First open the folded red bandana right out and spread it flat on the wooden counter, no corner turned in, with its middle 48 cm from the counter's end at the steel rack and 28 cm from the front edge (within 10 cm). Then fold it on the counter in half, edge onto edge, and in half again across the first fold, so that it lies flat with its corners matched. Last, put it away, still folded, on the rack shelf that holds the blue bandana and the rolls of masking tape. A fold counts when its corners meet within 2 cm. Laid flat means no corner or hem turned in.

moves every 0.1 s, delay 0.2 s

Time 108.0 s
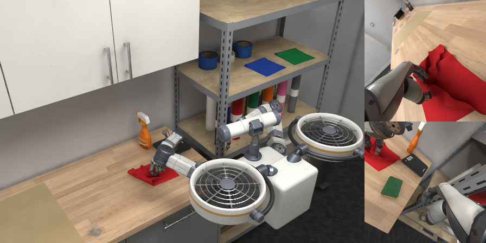C534 R554816670500600500438500579032t515524625i523570626m506570625r490540566l478539560e619774697 L468844653500600500586500550029t515475624i523431626m506431625r490460566l479461560e478777602

Lt500496500i500506500m500505500
Lt500496500i500506500m500505500
Lt500496500i500506500m500505500
Lt500496500i500506500m500505500
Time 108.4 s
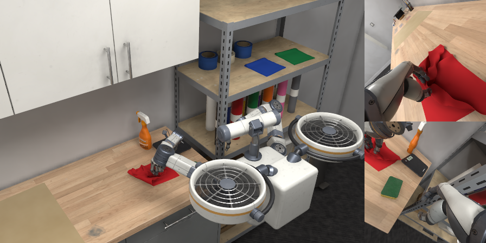C534 R554816670500600500438500579032t515524625i523570626m506570625r490540566l478539560e619774697 L467844653500600500586500550017t515470624i523438626m506437625r490460566l479461560e478777602

Lt500495500i500506500m500505500
Lt500495500i500507500m500505500
Lt500494500i500507499m500505500
Lt500495500i500507499m500505500
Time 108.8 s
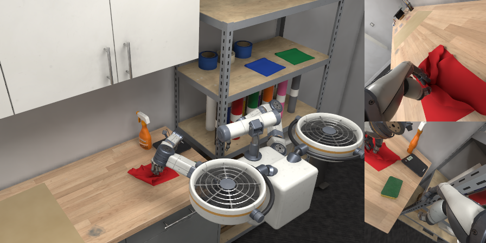C534 R554816670500600500438500579032t515524625i523570626m506570625r490540566l478539560e619774697 L467844653500600500586500550006t515465625i524445626m506443625r490460566l479461560e478777602

Lt500495500i500506499m500505500
Lt500494500m500506500
Lt500492499m500507499
Lt500492498m500504498
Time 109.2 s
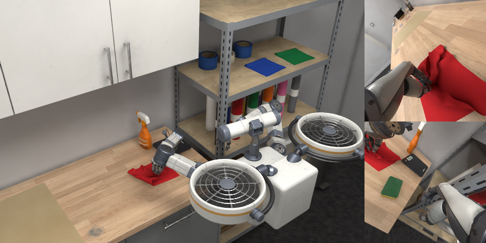C534 R554816670500600500438500579032t515524625i523570626m506570625r490540566l478539560e619774697 L467844653500600500586500550000t515463626i525450626m506447627r490460566l479461560e478777602

Lt501480493i496509497m499509495r500500498l500499498
Lt503470487i494515494m498514491r500500497l501500497
Lt503466484i494517492m498516490l501500497
Li496518492m498515491r500500497l501499497
Lr500500497l501499497
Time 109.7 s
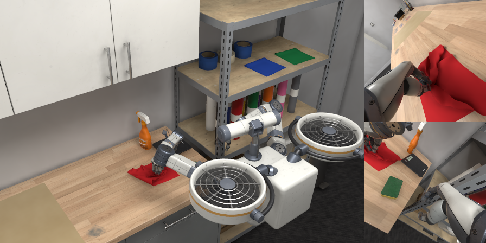C534 R554816670500600500438500579032t515524625i523570626m506570625r490540566l478539560e619774697 L467844653500600500586500550000t515462626i520448626m507449626r490460563l479461558e478777602

hold
Lr500500497l500500498
Li493517493m499506496l500500498
Lr499499497l500500498
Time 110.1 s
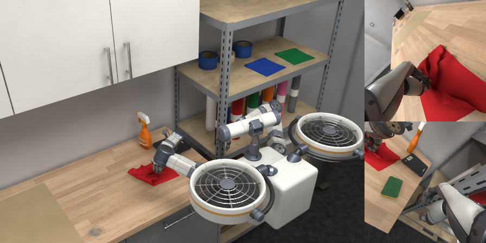C534 R554816670500600500438500579032t515524625i523570626m506570625r490540566l478539560e619774697 L468844653500600500586500550000t516457624i526449626m505457622r491460560l479460554e478777602

Ll500499498
Lt502471486
Lr500499499l500499499
L500498500r500499499
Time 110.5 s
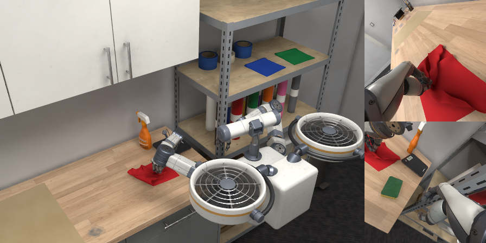C534 R554816670500600500438500579032t515524625i523570626m506570625r490540566l478539560e619774697 L468844653500600500586500550000t517457624i527451625m507456622r490459557l479459552e478777602

L499493498m498507496l500499499
L498486496r500499499e501491493
L494479492r500499499e500489488
L491475489e499490484
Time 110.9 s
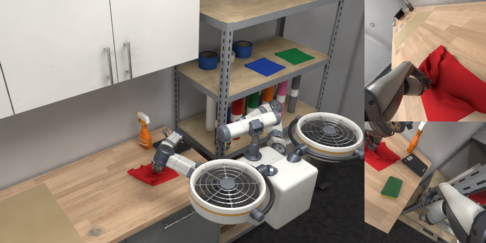C534 R554816670500600500438500579032t515524625i523570626m506570625r490540566l478539560e619774697 L467841653500600500586500550000t516456624i527451625m506456622r490458556l478458551e479775601

L488476487e499491483
L486477486
L486477486
L487478487
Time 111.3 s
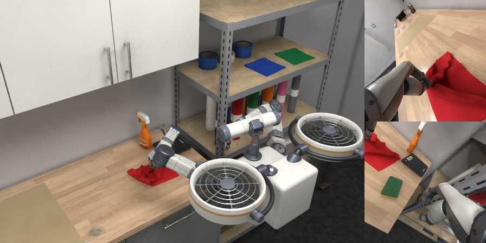C534 R554816670500600500438500579032t515524625i523570626m506570625r490540566l478539560e619774697 L462831647500600500586500550000t516456624i527451625m506456622r490457556l478458551e478771593

L489483490
L493488493
L497494497
hold
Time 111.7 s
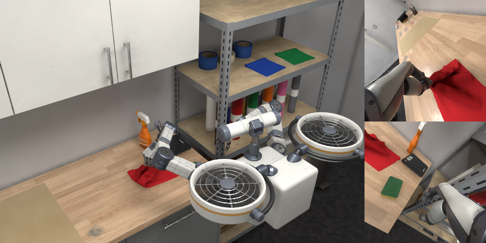C534 R554816670500600500438500579032t515524625i523570626m506570625r490540566l478539560e619774697 L458823643500600500586500550000t516456624i527451625m506456622r490457556l478458551e478770587

hold
hold
R492501498 L497498498
R482503496 L493496495
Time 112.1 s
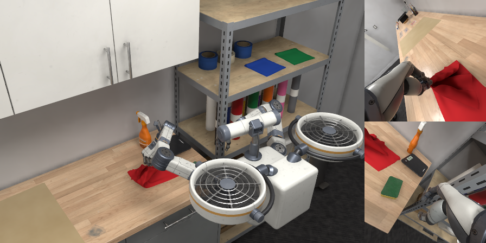C534 R554816670500600500438500579032t515524625i523570626m506570625r490540566l478539560e619774697 L457823642500600500586500550000t516456624i527451625m506456622r490457556l478458551e478770587

R472506493 L489493492
R465508491 L487491491
R462508491 L487489491
R461508491 L486489491
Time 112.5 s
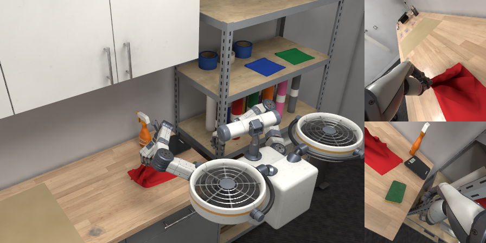C534 R543819667500600500438500579032t515524625i523570626m506570625r490540566l478539560e606773696 L453820639500600500586500550000t516456624i527451625m506456622r490457556l478458551e478770584

R461508491 L486490491
R461508491 L486491490
R462509491 L487492490
R462510492e469502485 L487492491e501498492
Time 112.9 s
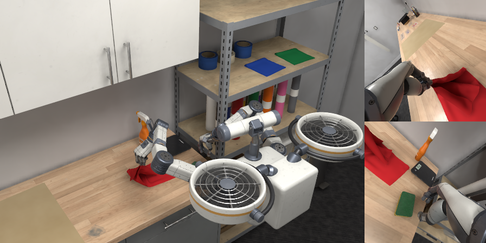C534 R526822663501600500438500579032t515524625i523570626m506570625r490540566l478539560e589774692 L447815635500600500586500550000t516456624i527451625m506456622r490457556l478458551e477770580

R462512493500501501500 L487493491e501498494
R463514493500502501500 L487493490e501499492
R463515494 L487495490
R463515495500502501500 L487495490
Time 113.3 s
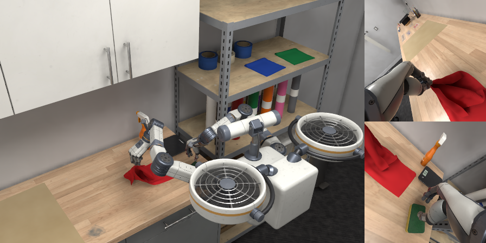C534 R509827660501600500439501580032t515524625i523570626m506570625r490540566l478539560e576776685 L442812631500600500586500550000t516456624i527451625m506456622r490457556l478458551e478770577

R463517495 L487496491
R464516494500502501500 L487496491
R471513495 L490497492
R479509497e486516488 L493498494
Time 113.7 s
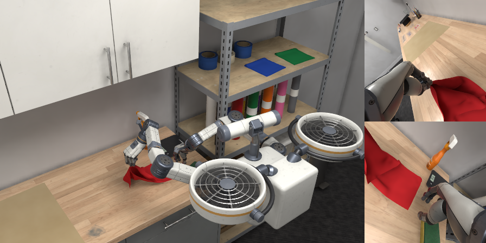C534 R493834657501600500442501581032t515524625i523570626m506570625r490540566l478539560e564782676 L436810627500600500586500551000t516456624i527451625m506456622r490457556l478458551e477771574

R490505499e492513495
R497501500 L499499500
hold
R500500500500501500500
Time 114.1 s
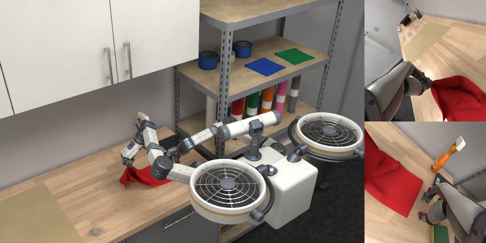C534 R488837657500600500442500581032t515524625i523570626m506570625r490540566l478539560e560786673 L434809625500600500586500551000t516456624i527451625m506456622r490457556l478458551e477771573

hold
hold
hold
hold
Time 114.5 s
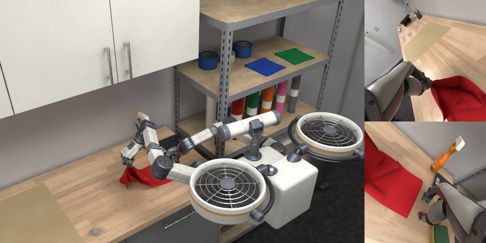C534 R488837657500600500443500582032t515524625i523570626m506570625r490540566l478539560e560786673 L434809625500600500586500551000t516456624i527451625m506456622r490457556l478458551e477771574

hold
hold
hold
hold
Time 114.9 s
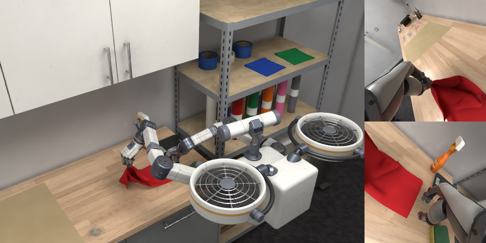C534 R488837657500600500443500582032t515524625i523570626m506570625r490540566l478539560e560786673 L434809625500600500586500551000t516456624i527451625m506456622r490457556l478458551e477771574

hold
hold
R497506495
R494513489
R491521483e489520488
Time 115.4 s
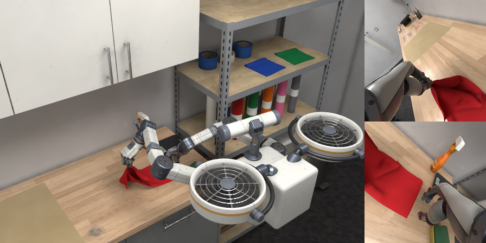C534 R488837657500600500443500582032t515524625i523570626m506570625r490540566l478539560e559787672 L434809625500600500586500551000t516456624i527451625m506456622r490457556l478458551e477771574

R490525483e488524486
R494522489e493519491
R498515496e497514497
R500508499
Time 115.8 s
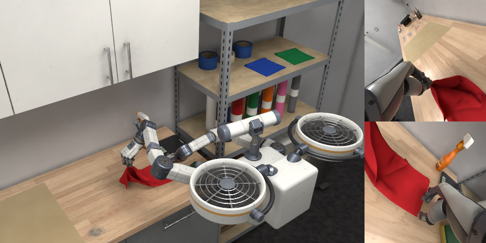C534 R484846650501600500442500582032t515524625i523570626m506570625r490540566l478539560e555795667 L434810625500600500586500551000t516456624i527451625m506456622r490457556l478458551e477771574

hold
hold
hold
hold
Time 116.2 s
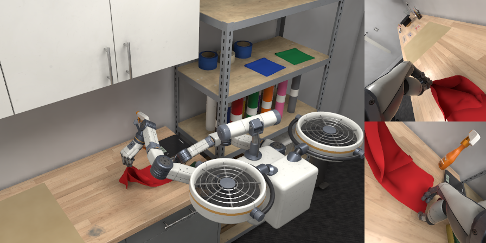C534 R484849649500600500443500582032t515524625i523570626m506570625r490540566l478539560e555797667 L434810625500600500586500550000t516456624i527451625m506456622r490457556l478458551e477771573

hold
Rt500499500i500501500m500501500
R500502501
R500503501
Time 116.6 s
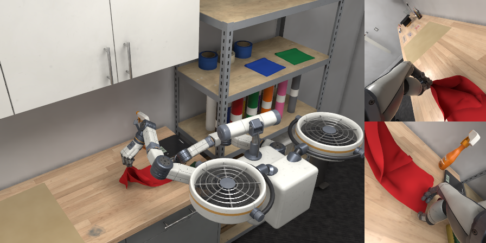C534 R484849649500600500443500582032t515524625i523570626m506570625r490540566l478539560e555797667 L434809625500600500586500551000t516456624i527451625m506456622r490457556l478458551e477771573

R500503500
R500503500
R500504500
Ri500501499
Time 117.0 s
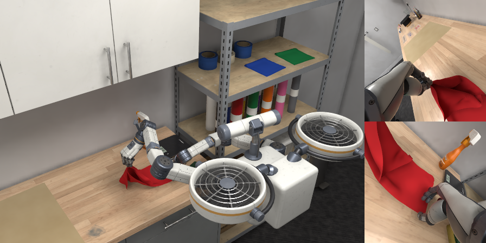C534 R484850649500600500443500582033t515523625i523571626m506571625r490540566l478539560e555797667 L434809625500600500586500551000t516456624i527451625m506456622r490457556l478458551e477771573

hold
Ri501501500
hold
Rm501501501
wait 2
Rt500506499i500496500m500496500
hold
Rt500506500i500496500m500495500
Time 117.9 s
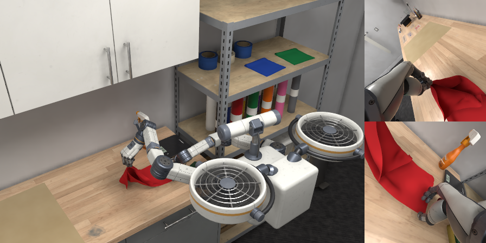C534 R484850650500600500443500582033t515523625i524571625m507570625r490540566l478539560e555798667 L434809625500600500586500551000t516456624i527451625m506456622r490457556l478458551e477771573

Ri500496500m500496500
Rt500503500i500496500m500496500
Rt500504500i500496500m500496500
Rt500504500i500496500m500496500
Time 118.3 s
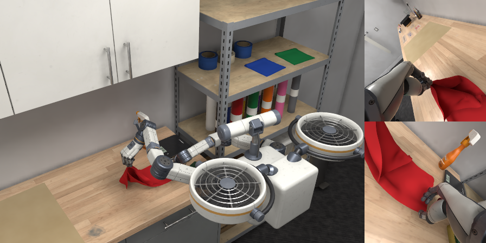C534 R484850650499600500443499582022t515529624i524566625m507565625r490540566l478539560e555798667 L434809625500600500586500551000t516456624i527451625m506456622r490457556l478458551e477771573

Rt500504500i500495500m500496500
Rt500505500m500496500
Rt500506500i499494500m500496501
Rt500506500i499494500m500496501
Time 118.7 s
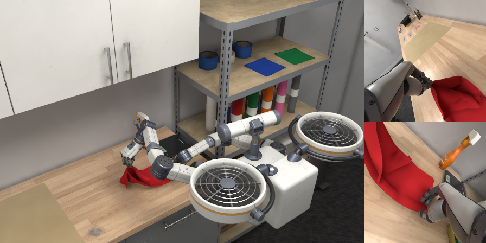C534 R484850650499600500443500582016t515530625i524563626m507560625r490540566l478539560e555797667 L434809625500600500586500551000t516456624i527451625m506456622r490457556l478458551e477771573

Rt500506500i500494500m500495500
Rt500507499i500493499m500494499
R501503499t499507499i500493499m500494499
Rt499507500i500493500m500495500
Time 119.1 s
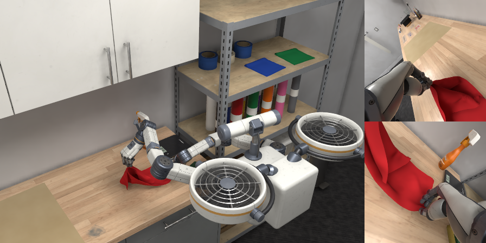C534 R484850650499600500443499582005t516537625i524558626m507555625r490540566l478539560e555797667 L434809625500600500586500551000t516456624i527451625m506456622r490457556l478458551e477771573

Rt499502500i499494500m499494500
Rt499502499i499493499m499499500
Rt499511496m499495497
Rt501524491i497491496m499490494r500500497l501500498
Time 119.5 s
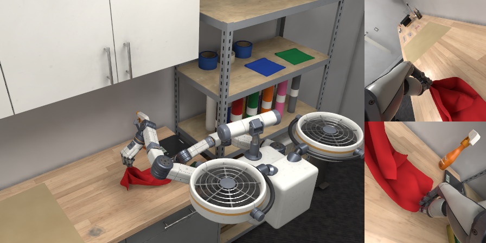C534 R484850650500600500443500582000t516537626i524552626m507552627r490540566l478539560e555797667 L434809625500600500586500551000t516456624i527451625m506456622r490457556l478458551e477771573

Rt503533486i496487494m499486492
Rt503534485i495486494m499485492r500500497l501500497
Rr500500497l501500497
R500503500r500500497
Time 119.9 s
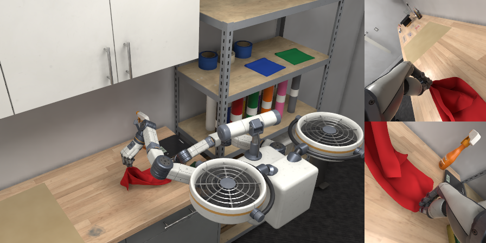C534 R484850649500600500443500582000t516542625i524546624m505551625r490540563l479539558e555797667 L434809625500600500586500551000t516456624i527451625m506456622r490457556l478458551e477771573

Ri501487494r500500497l500500498
Rr500500497l500500498
Rl500500498
Rr500501497l500501498
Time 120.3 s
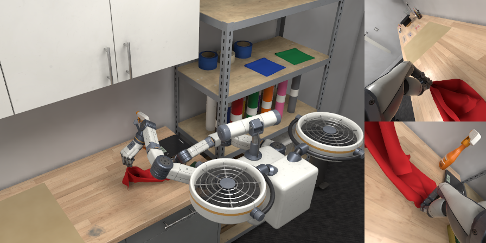C534 R484850649500600500443500582000t514542625i518549625m504550625r490540560l479539555e555798667 L434809625500600500586500551000t516456624i527451625m506456622r490457556l478458551e477771573

Rl500501498
R500499501501499500500 L496499501500501500500
R500492503r499501499l500501499 L490497502499503502500
R499482505502499502500l500501499 L482495503498505504500
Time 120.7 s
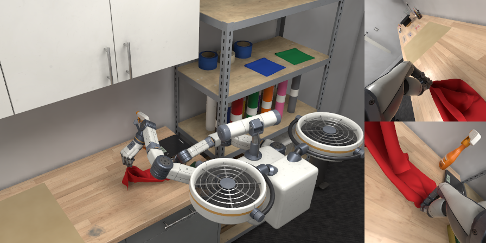C534 R484850649500600500442500582000t514542625i518549625m504550625r490541557l479540552e555797667 L434809625500600500586500550000t516456624i527451625m506456622r490457556l478458551e477771574

R497473507504498503500r499501499 L474493505498506505500
R495469510505498503500r500502499l500501499 L471492508498507506500
R493470514505498504500 L471493510498507506500
R491473518506497505500 L475494511498508507500
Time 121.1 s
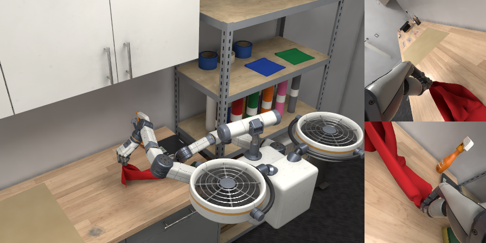C534 R483841652497600505440494580000t514542625i518549625m504550625r490542556l478541551e556792668 L425807627495600497590506544000t516456624i527451625m506456622r490457556l478458551e477770577

R489477521507497506500 L479495512498509508500
R487479523508497507500 L481497512498509508500e499506507
R486481524508497507500e505491504 L483498513499508508500
R486481524508497507500 L483498513499507508500
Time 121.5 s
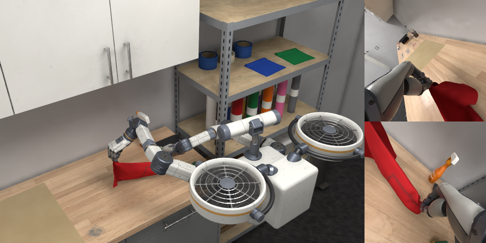C534 R478830660489598514438482577000t514542625i518549625m504550625r490543556l478542551e558788670 L414804632484599495593516532000t516456624i527452625m506456622r490457556l478458551e477771582

R487480524507497507500 L483497513499507507500
R487482524507497506500 L483499513499508507500
R486481525507497506500 L483498514499508507500
R486482524507497506500 L483498513499507507500
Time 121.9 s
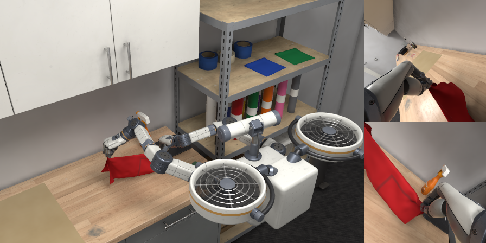C534 R472821671478595524437468571000t514542625i518549625m504550625r490543556l478542551e560785672 L406803637474596495594527521000t516456624i527452625m506456622r490457556l478458551e477773585

R487481525508497507500 L482497513499507507500
R488484521507497506500 L484498512499507507500
R491488516505498505500 L488499509499505505500
R494492511503499503500e501496500 L492500505499503503500
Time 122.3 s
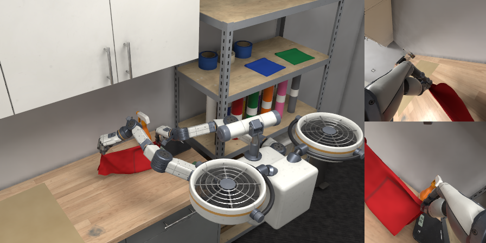C534 R465813682468589533438455564000t514542625i518549625m504550625r490543556l478542551e561784673 L398802643464593497593536510000t516456624i527452625m506456622r490457556l478458551e476774589

R498497505 L497499502500502502500
R500499501
hold
hold
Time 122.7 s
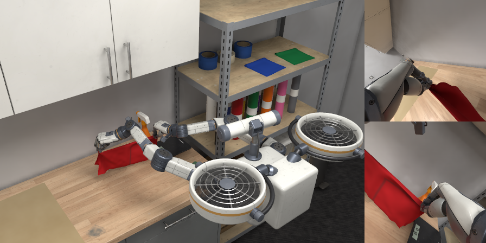C534 R463810686465587535438450561000t514542625i518549625m504550625r490543556l478542551e561783673 L396802645460592498591540505000t516456624i527452625m506456622r490457556l478458551e476775590

hold
R501506499 L501507497500498499500
R503514497498501498500 L503515495500497497500
R504521494497501497500 L506524492500496496500
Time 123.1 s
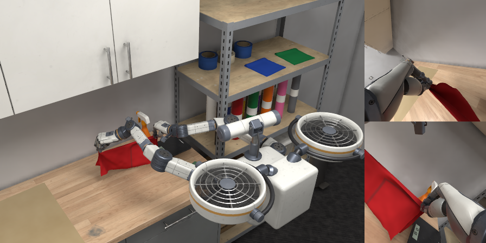C534 R463810686465587535438450561000t514542625i518549625m504550625r490543556l478542551e561784673 L396802645460592498591540505000t516456624i527452625m506456622r490457556l478458551e476775590

R505526490496501496500 L508528489501495495500
R508526487495502495500e497517501 L510529485501495493500
R510524485494503495500 L512528482501494492500
R510521485495503495500 L514526480501494492500
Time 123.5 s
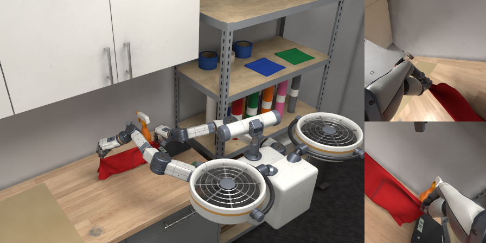C534 R465820683470590531437456564000t514542625i518549625m504550625r490543556l478542551e560789674 L399813641466594496593534512000t516456624i527452625m506456622r490457556l478458551e474778586

R510520484495502495500 L514525478502495492500
R510519483494502495500 L513524478502495492500
R511519483494503494500 L514525478501495492500
R512519482494503494500 L515525477501495492500
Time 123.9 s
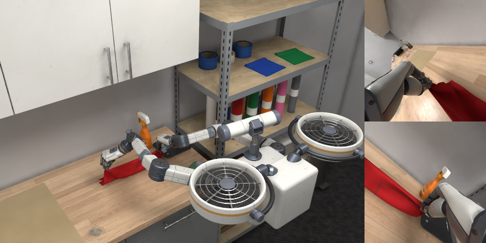C534 R470829676477594525437466570000t514542625i518549625m504550625r490543556l478542551e559793674 L405824632477597496595523520000t516456624i527452625m506456622r490457556l478458551e473782577

R512518481493503494500 L515524476502495492500
R512518481492503493500 L515522476502495492500
R512516481491504493500e498503496 L514521476502494492500
R513515480490504492500e497500495 L514521475502494492500
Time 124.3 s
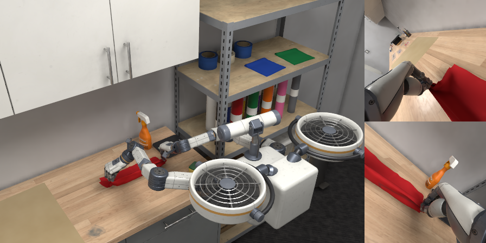C534 R475838667486598516438479575000t514542625i518549625m504550625r490543556l478542551e558796672 L412835622489599498595512528000t516456624i527452625m506456622r490457556l478458551e473787568

R512513480491504493500e497501495 L514519476502495493500
R512512481493503495500e497502496 L515516476501496495500
R512510481496502497500e500504499 L514513478
R510507485498501498500 L512510482
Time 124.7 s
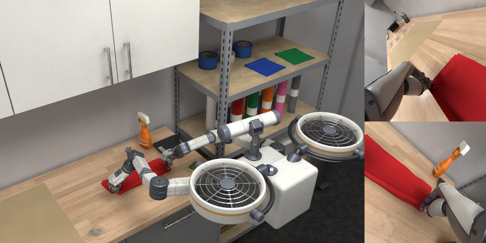C534 R481844658497600503441496581000t514542625i518549625m504550625r490543556l478542551e557797670 L419843612499600500593501536000t516456624i527452625m506456622r490457556l478458551e475791558

R506504490 L508506488
R503502495499500499500 L504503495
hold
R500500500
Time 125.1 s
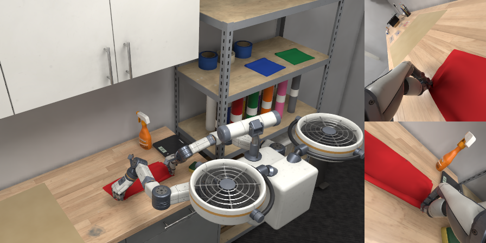C534 R485847653499600501442499581000t514542625i518549625m504550625r490543556l478542551e557798670 L423847605500600500593500536000t516456624i527452625m506456622r490457556l478458551e477795552

hold
Li492513494
Rt503519491i503492496m502494495r500499502l500499501 L499500499t502483492i495506497m500499499r500501502l500501501
R500501500t502497498i505506500m502508499r500499504l501498505 L498500498t500505499i498493500m500486502r500501504l501502505
R500502500t501486500i503517501m502514500r500498508l500499506 L497501497t499518500i497481500m501478503r500502508l501501506
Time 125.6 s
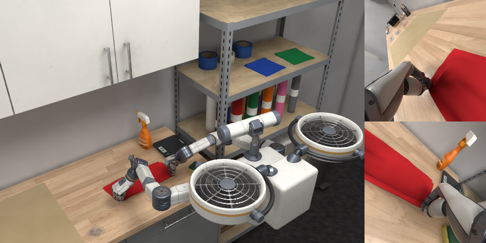C534 R485847652500600500442500581000t514542625i519549625m504550625r490543556l478542551e557798670 L423847605500600500593500536000t516456624i527451625m506456622r490458556l478458551e477795552

R500503500t500482501i502519501m501517501r500499505l501498507 L497501497t500522501i497480499m500478503r500501505l501502507
Rt500482501i501516500m501515501 L496500496t499521501m500484502
R500501500t500491500i502509500m500508501r500500502 L494499495t500509500i499493500r500500502
Rt499497500i501503500l500500501 L492500492t500502500i500499500l500500501
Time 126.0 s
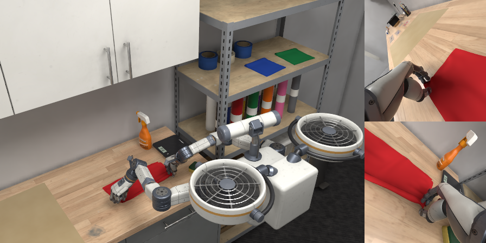C534 R485848652500600500442500581026t516526625i523567626m506568625r490541563l479539558e557799670 L422847603500600500593500536028t515474624i524431625m506433625r490459563l479461558e478795551

R500499500r500500502 L490500490r500500502l500500501
R500496500t500501500m500499500r500500502 L488499488r500500502
R500492500 L488496488
R500484500r500499501 L489487489
